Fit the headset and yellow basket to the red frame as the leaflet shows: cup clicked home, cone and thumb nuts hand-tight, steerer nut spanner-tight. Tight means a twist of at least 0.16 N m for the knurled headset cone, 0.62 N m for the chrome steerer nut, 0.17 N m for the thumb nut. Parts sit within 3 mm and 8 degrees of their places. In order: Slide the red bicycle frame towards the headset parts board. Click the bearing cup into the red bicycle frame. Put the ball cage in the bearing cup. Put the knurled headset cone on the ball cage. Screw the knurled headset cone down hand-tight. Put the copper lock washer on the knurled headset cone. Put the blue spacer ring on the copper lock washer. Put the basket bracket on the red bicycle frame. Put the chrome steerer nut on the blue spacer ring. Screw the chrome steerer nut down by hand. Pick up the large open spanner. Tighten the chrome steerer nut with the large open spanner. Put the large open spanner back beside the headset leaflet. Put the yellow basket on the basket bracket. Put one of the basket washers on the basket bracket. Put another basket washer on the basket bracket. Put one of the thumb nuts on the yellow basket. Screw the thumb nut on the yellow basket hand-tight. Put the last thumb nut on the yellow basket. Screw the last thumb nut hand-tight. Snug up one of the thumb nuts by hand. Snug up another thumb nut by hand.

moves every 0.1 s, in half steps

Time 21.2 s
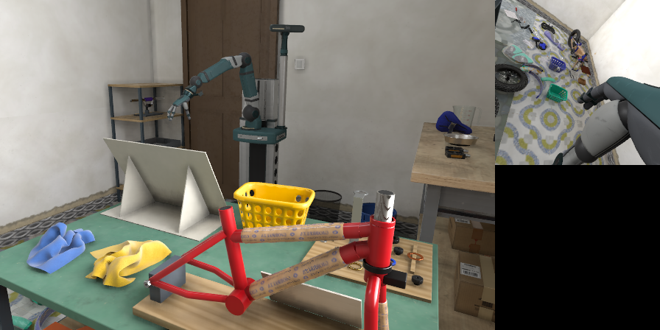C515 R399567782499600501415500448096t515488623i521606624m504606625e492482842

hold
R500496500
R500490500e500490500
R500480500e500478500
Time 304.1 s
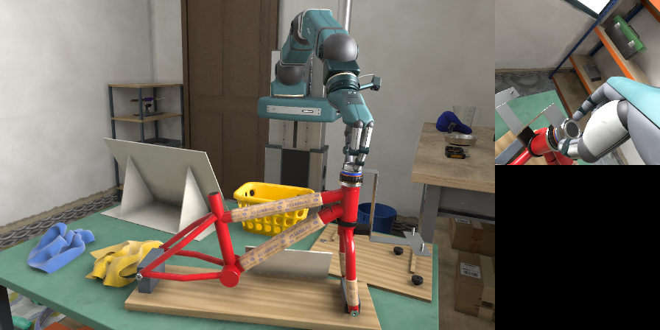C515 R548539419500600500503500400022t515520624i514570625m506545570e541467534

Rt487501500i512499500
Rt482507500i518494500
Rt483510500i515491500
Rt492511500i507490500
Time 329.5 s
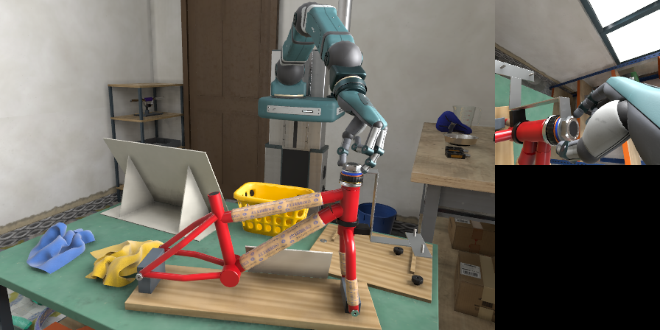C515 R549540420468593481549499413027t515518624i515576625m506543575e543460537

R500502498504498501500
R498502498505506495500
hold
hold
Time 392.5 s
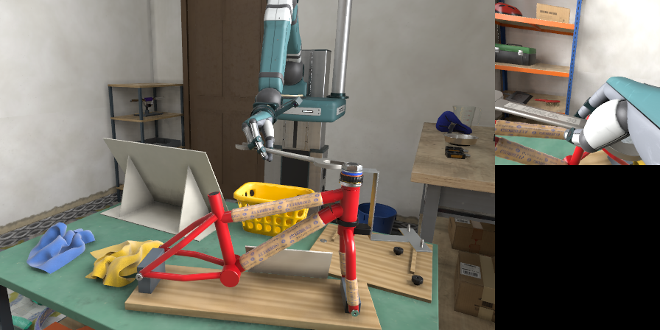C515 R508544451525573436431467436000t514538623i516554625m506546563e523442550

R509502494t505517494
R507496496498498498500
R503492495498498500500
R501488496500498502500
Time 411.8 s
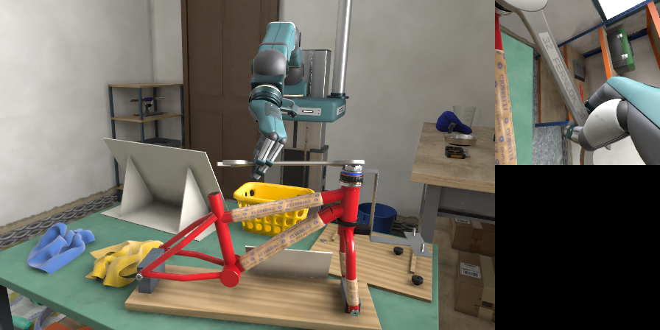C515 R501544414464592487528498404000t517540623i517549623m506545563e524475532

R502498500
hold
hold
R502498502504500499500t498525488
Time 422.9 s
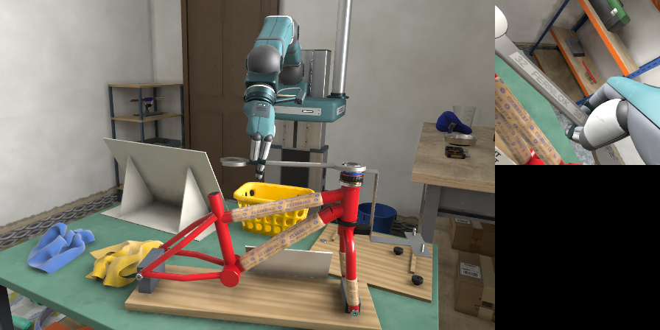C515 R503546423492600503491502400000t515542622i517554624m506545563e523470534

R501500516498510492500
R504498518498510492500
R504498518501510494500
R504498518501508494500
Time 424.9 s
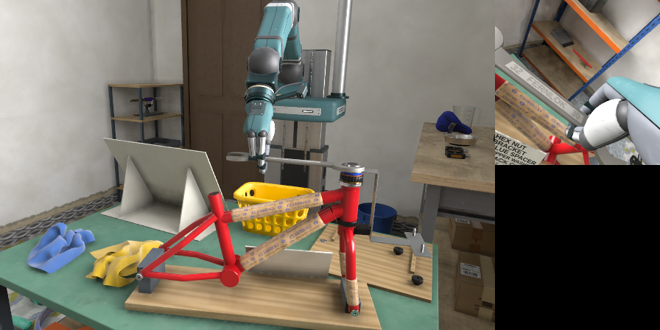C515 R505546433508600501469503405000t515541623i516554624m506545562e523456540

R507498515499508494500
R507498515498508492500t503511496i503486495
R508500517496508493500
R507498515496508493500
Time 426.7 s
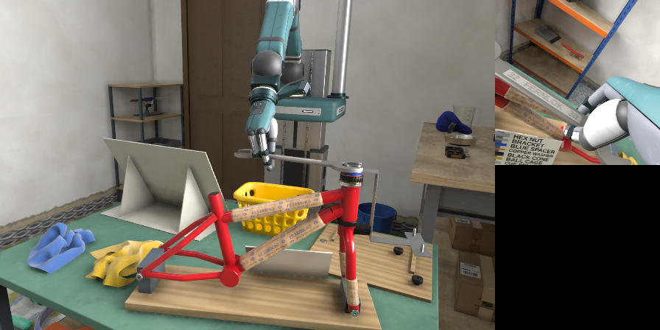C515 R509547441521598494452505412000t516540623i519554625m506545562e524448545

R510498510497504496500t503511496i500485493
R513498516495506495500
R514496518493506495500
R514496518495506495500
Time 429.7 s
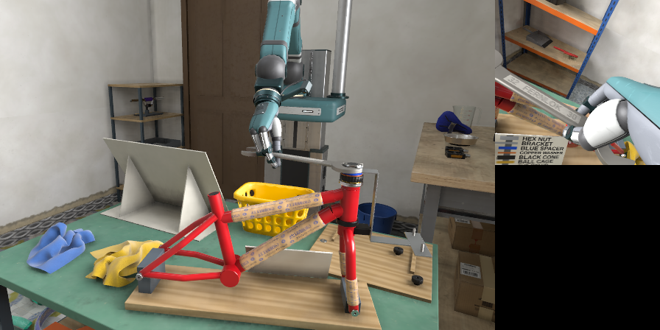C515 R512547445527595485444503418000t517539624i519554624m506545562e525444548

R504484501497504496500t502519492i502480490
R504472501495506495500t502520492i502478490
R504464501493506495500t503521491
R504464501493506495500i504480491
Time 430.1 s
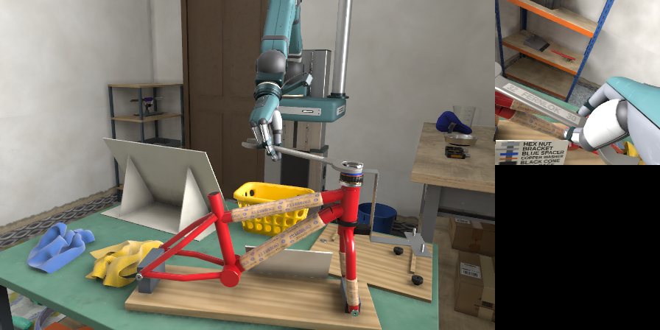C515 R513542445528594481441502419000t515538624i517553624m506545561e526441550

R502462502492508493500
R502460502492508493500
R503462504495506495500
R503466504495504495500
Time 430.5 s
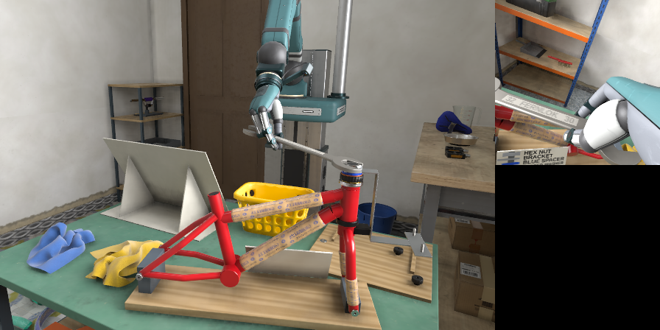C515 R513536444529593477439500421000t514535624i517553624m506546561e526438553

R501476506
R501484506497504495500t507526490i504481491
Rt504526490i504479490
hold
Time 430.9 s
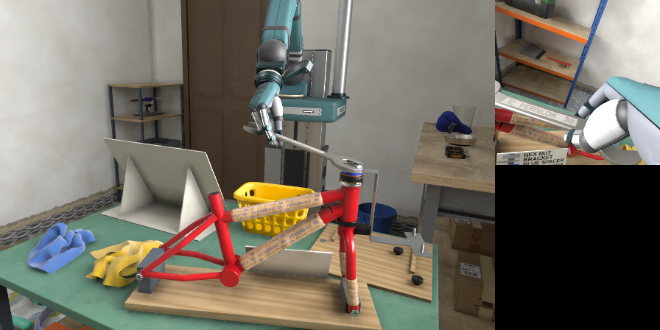C515 R513535444529593476438499421000t513535624i517553624m506546562e526437554

hold
R503490504495502497500
R505492503
R507494503494500499500
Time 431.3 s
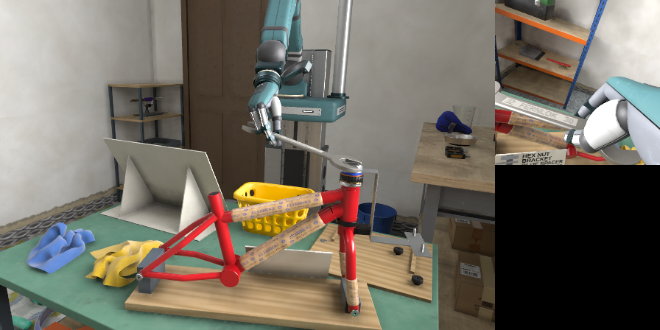C515 R512534444529592475438498421000t513535624i517553624m506546562e526437554

R507496503492500500500
R506496501492500500500
R506498501494500499500
R506498501494500499500
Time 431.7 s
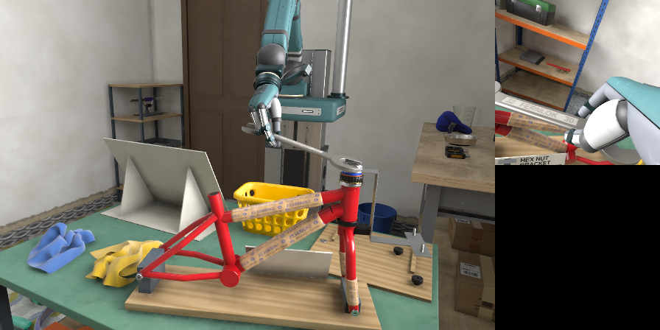C515 R512535444527592471439494421000t513536624i517553624m506546562e526437554

R508498500494500499500
R508498498494498501500
R506500499494498501500
R508500498494498501500
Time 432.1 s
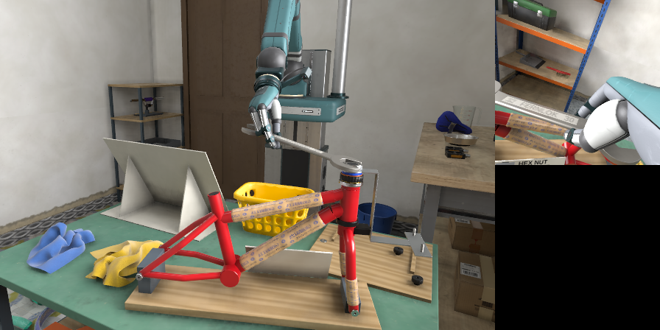C515 R512536444526591469441490420000t514537624i517553624m506546562e526437554

R508502498494498501500
R506500499494498501500
R504500499494500501500t503523491
hold
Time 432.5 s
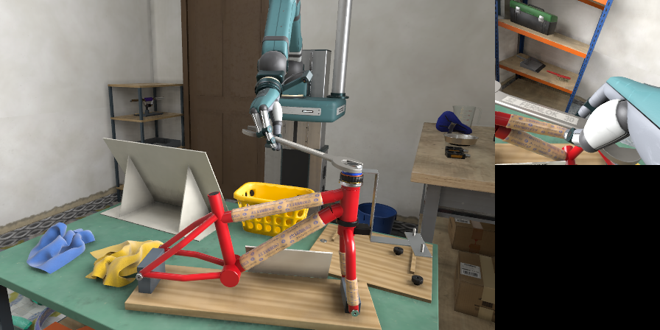C515 R512536444525591466442486420000t514537624i517553624m506546562e526438553

R504498501498500498500
hold
hold
R504506501496500501500t503522492i504480491
R504514501492500502500t503520492i504481491
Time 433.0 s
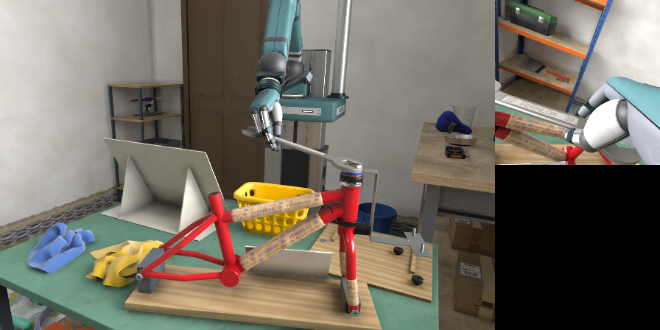C515 R512537444524590465442485420000t514537624i517553624m506546562e526438553

R504520501492500502500t502519493i503482492
R502518502492500502500t502518493i503483492
R503520504492500502500t502517494i503483493
R503520504492500502500i500483493
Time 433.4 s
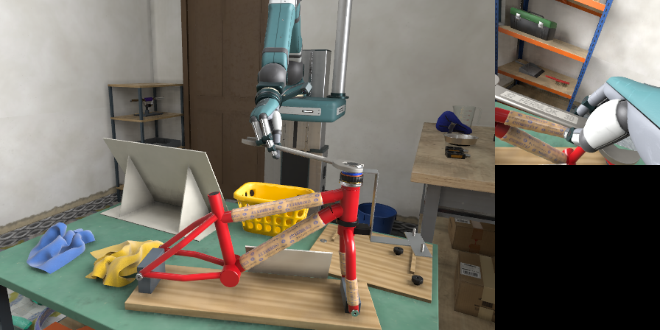C515 R512542444523589460443479421000t515538623i520554625m506545563e526440551

R503520504492498502500t500516495i499483493
R502516502492498502500
R504510501
hold
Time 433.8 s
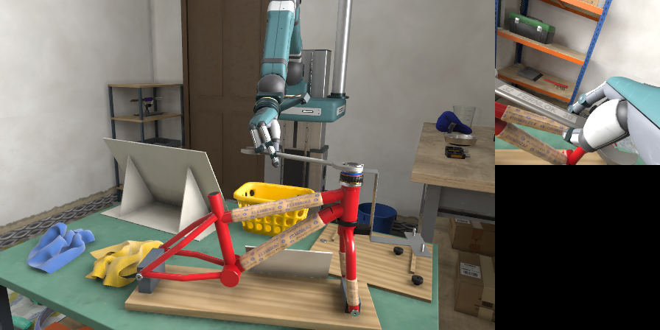C515 R511546444522587457443475422000t516536624i528554625m506545562e525443549

Rt501518494i491482491
hold
Rt504519493i494481490
R506496501t505520492i497480490
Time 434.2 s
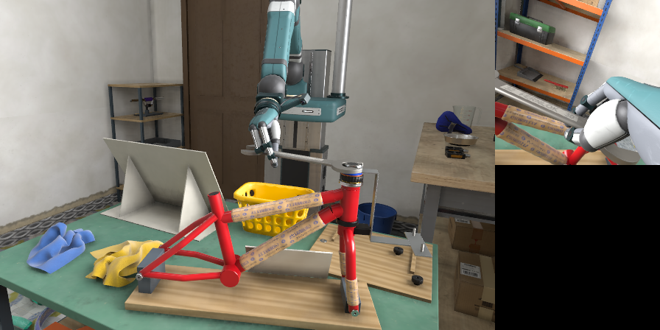C515 R511546444522587456443475422000t514539623i521551624m506545562e525443549

R502496500500500500500t506519492
R500496498i502483492
R498496498
hold
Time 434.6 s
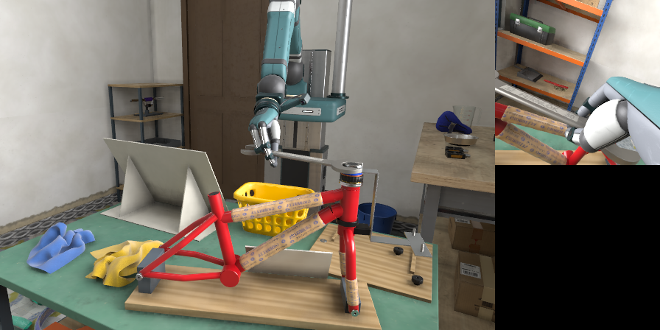C515 R511546443521587456443474422000t514539623i518550623m506545562e525443549

R500496500
hold
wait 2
R500496500494500499500t507522491i503479489
R500498500484500503500t507523490i503478488
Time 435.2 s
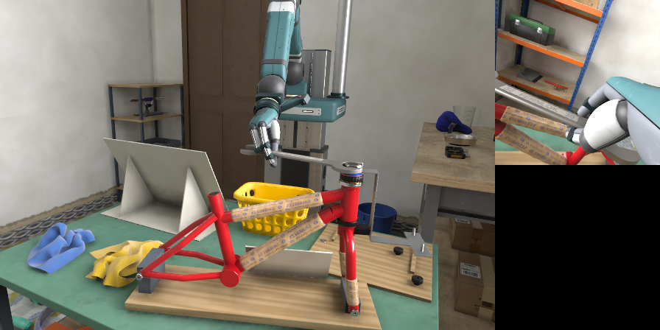C515 R511545443521587454444473422000t514539623i518550623m506545562e525443548

R500498502478500505500
R500498502478500503500i504479489
R498498502482500502500
R498498502488500502500
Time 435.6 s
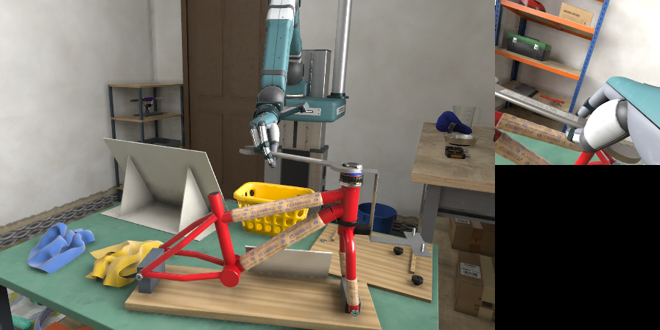C515 R510546443518580443445460427000t514540622i517550623m506546562e524446547

R496496503492500502500
R495496503
hold
R496498503502500500500
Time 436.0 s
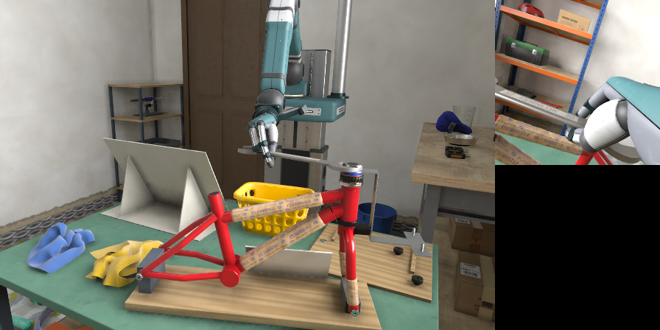C515 R509545443517578440445457428000t514539622i517550623m506546561e524446547

hold
R498496502
hold
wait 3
R498498502
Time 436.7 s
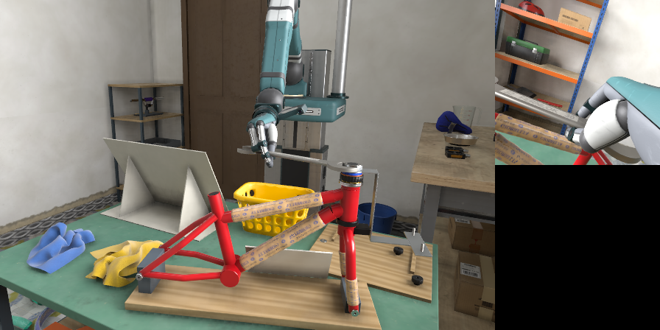C515 R509545443516579441445458428000t514540622i517550623m506546561e524446547

hold
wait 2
R500494502
R498490502t507522491i504480489
R498486502
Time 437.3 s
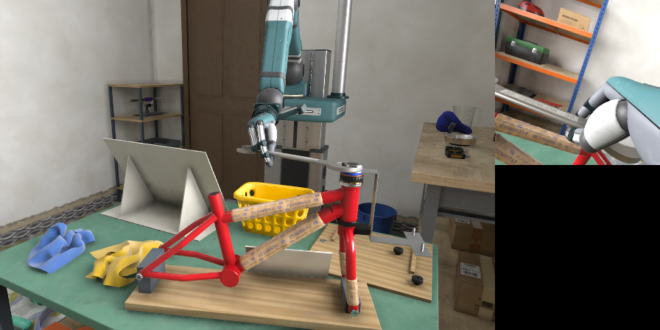C515 R508545443516579441445458428000t514540622i517550623m506546561e524446547

R498484500
R500482500498500498500t507521492i504481490
R500484502
R500484502
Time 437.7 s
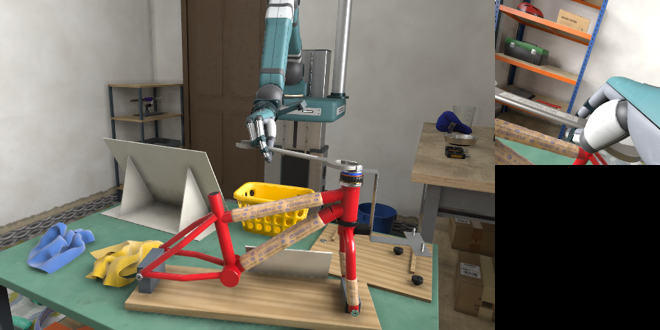C515 R508542444516579441445457428000t513539623i517549623m507546561e524444548

R500484502
R500484500
R502484502
R502484502
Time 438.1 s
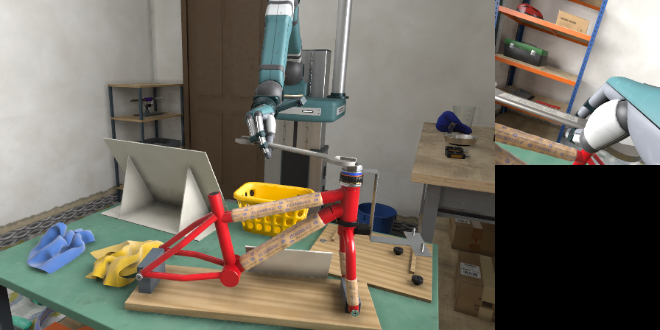C515 R508540444516579441445457428000t513539623i517549623m507546561e524442550

R500484502
R500486502
R502484502
R502484502
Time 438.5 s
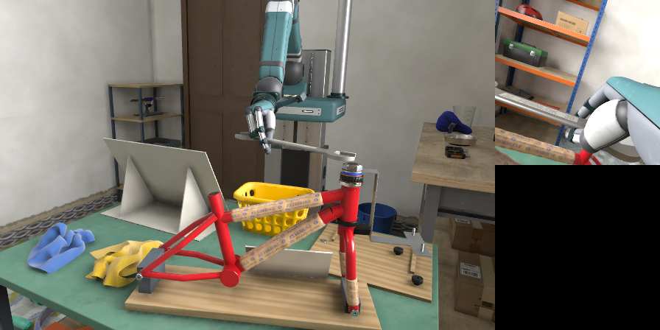C515 R507537444516579441445457428000t513539623i517549623m507546561e524441551

R502484502
R502488502
R502492500
hold
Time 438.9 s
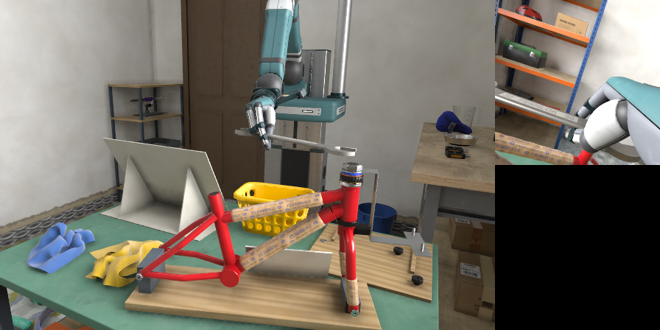C515 R507535444516579441445457428000t513539623i517549623m507546561e524440552

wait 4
R504496501
hold
hold
hold
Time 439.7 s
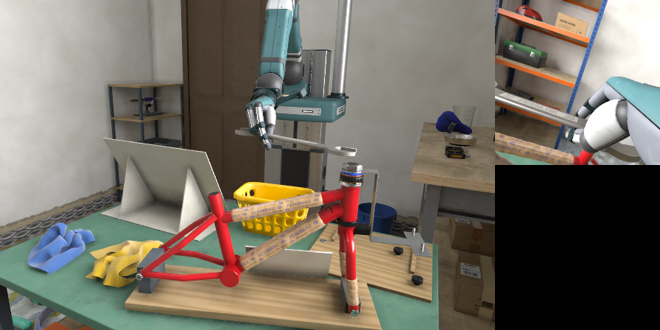C515 R507535444516579441445457428000t513539623i517549623m507546561e524440552

R494484520502502500500
R482472539505502503500
R472468563508502509500
R468476580513500512500
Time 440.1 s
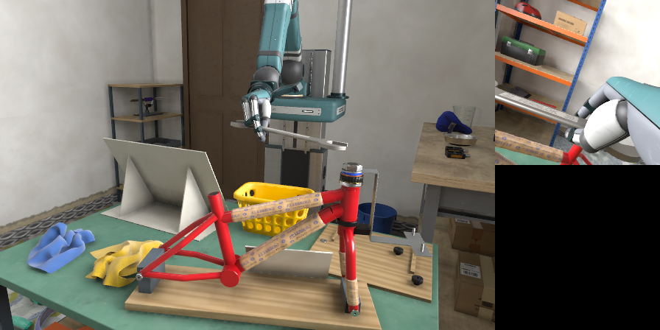C515 R504532451512582443446458427000t513539623i517549623m507546561e524434557

R466482589515500515500
R464486591516500517500
R462490594516500517500
R462492594517500515500
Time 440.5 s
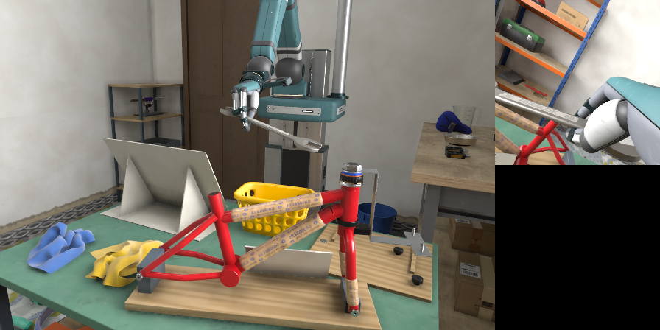C515 R495529470501588453451459423000t513539623i517549623m507546561e523425569

R462496592517500515500
R460498590520500516500
R455504589520500516500
R455506589521500514500
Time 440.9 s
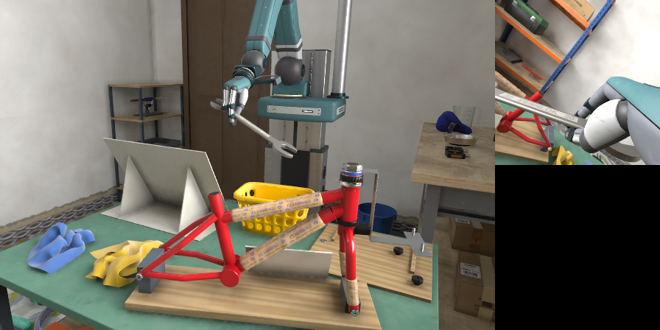C515 R486530490489593465455464418000t513539623i517549623m507546561e523420580

R453510588521500514500
R453510588521500514500
R453512588521500514500
R451512590523500512500
